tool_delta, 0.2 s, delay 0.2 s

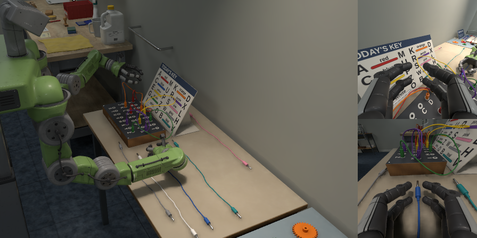R -99 1024 1535, -39 38 84, 91 0 42, 21, tips 18 -18 146, 18 18 147, -18 18 146, -18 -19 146. L -203 830 1919, 91 30 -29, -30 0 -95, 21, tips 18 19 147, 18 -19 146, -18 -19 147, -18 19 146. Base. Camera 1051, 0 49 87, 100 -1 0

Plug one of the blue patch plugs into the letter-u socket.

R499501504500500500501t500500500i500500500m500501500r500501501 L500500500t500500500i500500500m500500500r500500500 B500500500
